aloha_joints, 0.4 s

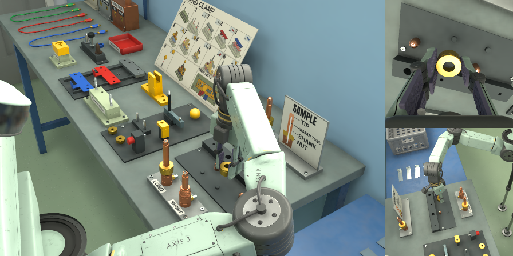R joints 17 104 -78 93 -75 101 50, 666 272 933, 0 0 -100, -49 87 0, 34. Torso joints 590. Base. Camera 283 -483 1633, 29 77 -57, 94 -35 1
[0.295, 1.816, -1.361, 1.632, -1.305, 1.758, 0.878, 0.29, 0.590, 0.000, 0.000, 0.000]

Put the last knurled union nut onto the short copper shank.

[0.334, 1.870, -1.251, 1.715, -1.218, 1.826, 0.122, 0.01, 0.591, 0.000, 0.000, 0.000]
